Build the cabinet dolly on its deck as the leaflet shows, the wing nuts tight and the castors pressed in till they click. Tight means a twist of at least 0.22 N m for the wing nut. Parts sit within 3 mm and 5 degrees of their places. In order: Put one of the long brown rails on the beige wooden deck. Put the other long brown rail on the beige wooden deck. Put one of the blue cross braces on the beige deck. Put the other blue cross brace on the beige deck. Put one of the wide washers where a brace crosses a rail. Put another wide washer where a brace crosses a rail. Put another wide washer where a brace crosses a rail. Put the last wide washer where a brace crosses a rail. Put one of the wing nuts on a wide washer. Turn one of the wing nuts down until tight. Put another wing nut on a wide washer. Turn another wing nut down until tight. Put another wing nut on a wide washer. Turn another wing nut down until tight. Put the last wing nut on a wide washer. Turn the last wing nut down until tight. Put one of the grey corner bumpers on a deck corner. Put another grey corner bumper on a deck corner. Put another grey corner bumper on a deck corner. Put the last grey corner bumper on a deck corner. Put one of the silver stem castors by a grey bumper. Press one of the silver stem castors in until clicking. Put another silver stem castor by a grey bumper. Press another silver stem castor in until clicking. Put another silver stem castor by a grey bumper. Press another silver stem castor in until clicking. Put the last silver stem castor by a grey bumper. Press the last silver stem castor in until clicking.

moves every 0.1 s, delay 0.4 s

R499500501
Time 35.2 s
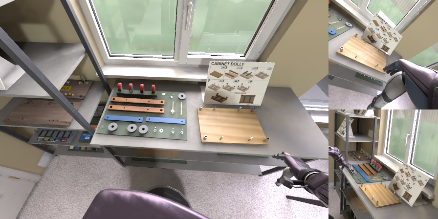C554 R601631278500600500538500592081t513490603i518589604m503590605r489590602l476588586e609562196 E522554

hold
R500501501500501500500
R503502502500502501500
R505504503501503502500e499505500
R507505505501505503500e499507501
R508506507502506503500e499509502
R509508509502507504500e498514502
R509510511503507505500e498516504
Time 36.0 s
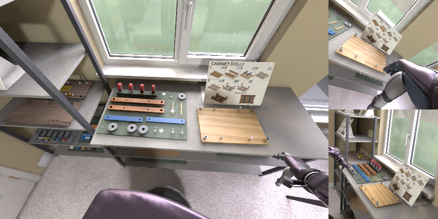C554 R603632279499600500540500592081t513490603i518589604m503590605r489590602l476588586e608564196 E522554

R509511514503507506500e498517507
R508512518503507507500e498520511
R506512523503507507500e499520515
R504512528504506507500e499520520
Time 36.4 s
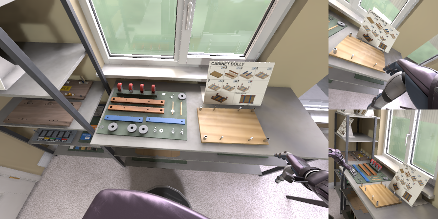C554 R606635282493600503548500588081t513490603i518589604m503590605r489590602l476588586e608569197 E522554

R502510533505505507500e500518524
R499508537504504508500e500517529
R496506542504503508500e500514534
R489504545503502507500e500510539
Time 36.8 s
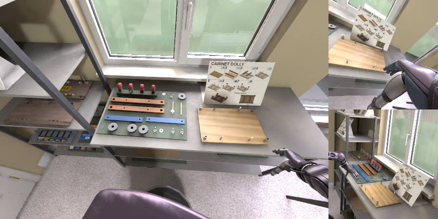C554 R609640290484598509556502583081t513490603i518589604m503590605r489590602l476588586e607577203 E522554

R480503547502500507500e500505544
R473501547500498508500e499502547
R468498546498498507500e497498549
R468495543497497504500e497490550
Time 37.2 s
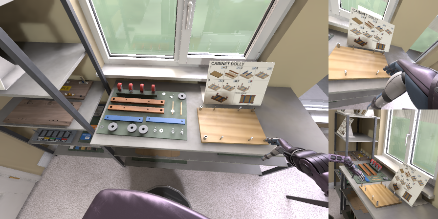C554 R608644306473595515560504580081t513490603i518589604m503590605r489590602l476588586e607584217 E522554

R471490541496497502500e496482550
R478486538496497499500e495477547
R484482535496498496500e493473545
R492478531497499494500e493468540
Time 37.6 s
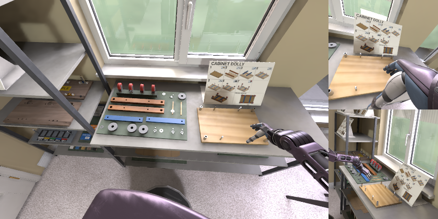C554 R597644325463592513557511581081t513490603i518589604m503590605r489590602l476588586e606583237 E522554

R498474528497500492500e492464534
R504472525498501491500e491466530
R508470522499502490500e491467524
R511469519500502490500e491468520
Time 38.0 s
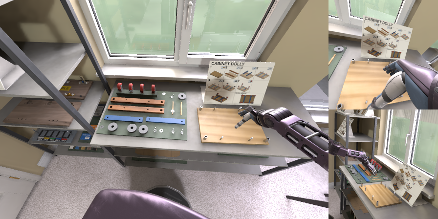C554 R589638340465593506555515582081t513490603i518589604m503590605r489590602l476588586e604572256 E522554

R512470516500503490500
R512471513500503491500e492473513
R512475510500503492500e491474511
R510478508501502494500e493477508
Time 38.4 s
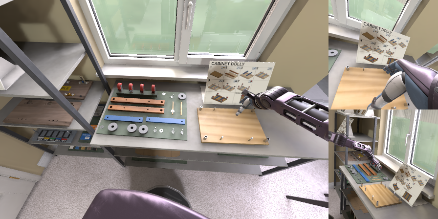C554 R592627350477597505558510581081t513490603i518589604m503590605r489590602l476588586e600558267 E522554

R506485505501502496500
R503491502501501497500
R500497500
hold
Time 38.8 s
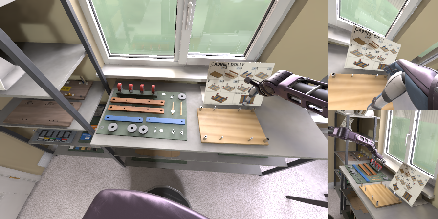C554 R598616356489599506562503579081t513490603i518589604m503590605r489590602l476588586e597548271 E522554

hold
hold
hold
R497499499
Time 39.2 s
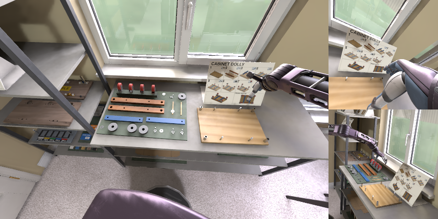C554 R600613357492599507563500578081t513490603i518589604m503590605r489590602l476588586e596547272 E522554

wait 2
R498499499
B500503504
B501510514
B503520528
B504530542
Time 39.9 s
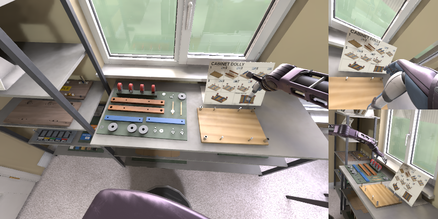C554 R599613357492599507563500578081t513490603i518589604m503590605r489590602l476588586e596547272 E522554

B505539555
B505546564
B505552572
B505554576
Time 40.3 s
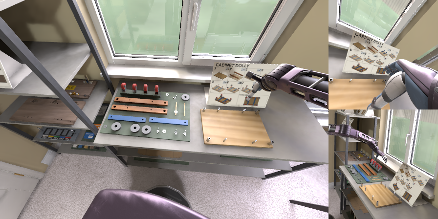C554 R598613357491599507563500578081t513490603i518589604m503590605r489590602l476588586e592547276 E522554

B505556579
B505555577
B505553573
B505547566
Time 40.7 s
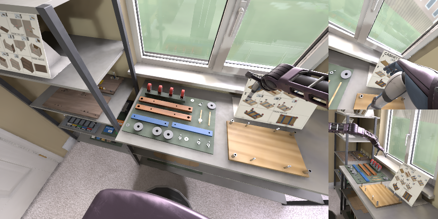C554 R598613357492599507563500578081t513490603i518589604m503590605r489590602l476588586e592546276 E522554

B504540557
B503531545
B503523532
B502513518
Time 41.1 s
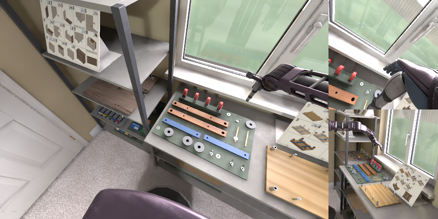C554 R599613356492599506563500578081t513490603i518589604m503590605r489590602l476588586e594546274 E523554

hold
hold
hold
hold
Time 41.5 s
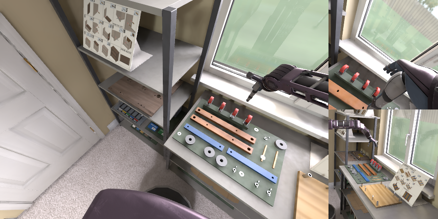C554 R600613356492599507563500578081t513490603i518589604m503590605r489590602l476588586e597546271 E523554

hold
hold
hold
hold
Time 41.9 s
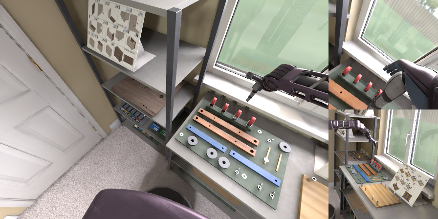C554 R599613356492599507563500578081t513490603i518589604m503590605r489590602l476588586e596547272 E522554

hold
R498502500
R498506500e500507500
R498512500e500513500
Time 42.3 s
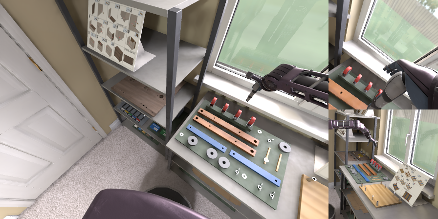C554 R599613356492599507563500578081t513490603i518589604m503590605r489590602l476588586e596547271 E522554

R499516499e500517499
R499520499e500521500
R499525499e500525500
R499526499e500526500
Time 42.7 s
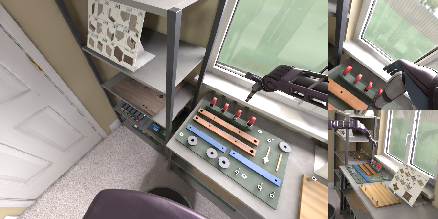C554 R599614357492599507563500578081t513490603i518589604m503590605r489590602l476588586e596548272 E522554

R498525500e500526500
R498522500e500523500
R499519499e500520500
R499520499e500521500
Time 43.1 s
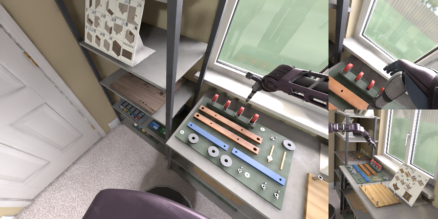C554 R599615356492599507563500578081t513490603i518589604m503590605r489590602l476588586e596548272 E522554

R499521499e500523500
R499521500e500523500
R499522500e500523500
R498521499e500522500
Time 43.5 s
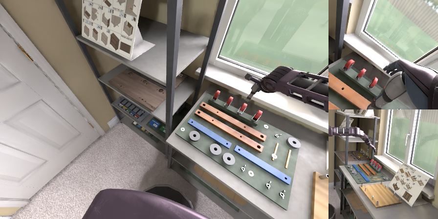C554 R599615356492599507563500578081t513490603i518589604m503590605r489590602l476588586e596549272 E522554

R498521499e500522500
R499521499e500523500
R499522500e500524500
R499523500e500524500
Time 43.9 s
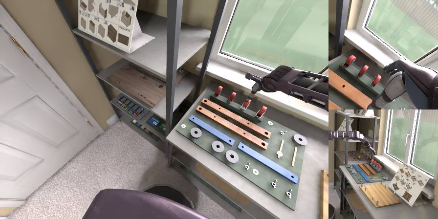C554 R599615357492599507563500578081t513490603i518589604m503590605r489590602l476588586e596549272 E522554

R499521499e500522500
R499521499e500522500
R499522499e500524500
R498523500e500525500
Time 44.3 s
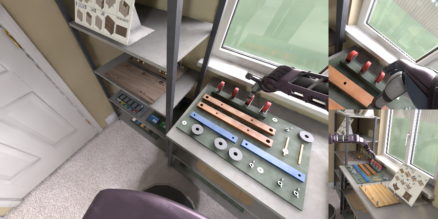C554 R599615357492599507563500578081t513490603i518589604m503590605r489590602l476588586e596549272 E522554

R499522500e500523500
R499519499e500520500
R499513499e501516498
R498508499e501511498
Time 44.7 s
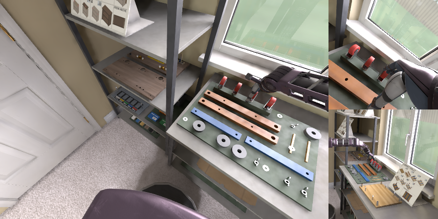C554 R599615356492599507563500578081t513490603i518589604m503590605r489590602l476588586e596549272 E522554

hold
R499500500
hold
hold
